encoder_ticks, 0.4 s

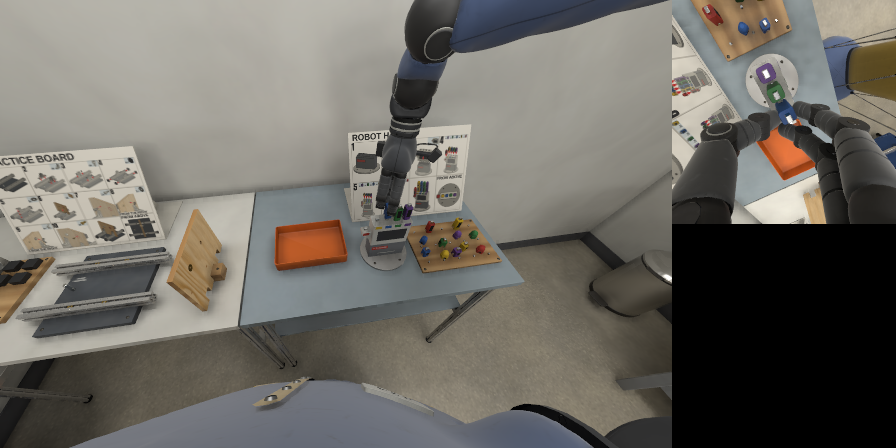R joints 128 31 -116 126 -65 31 17, 565 -89 212, -14 3 -99, -96 23 14, 4, tips 0 -15 176, 15 20 178, -15 3 176. Torso joints 580. Base. Camera 134 3 612, 65 6 -75, 9 -100 0
3502,2397,731,3476,1304,2400,2237,4,0,-15,176,15,20,178,-15,3,176,580,0,0,2048

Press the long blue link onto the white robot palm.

3496,2395,729,3462,1301,2419,2232,0,0,-9,173,15,9,174,-15,2,175,580,0,0,2048
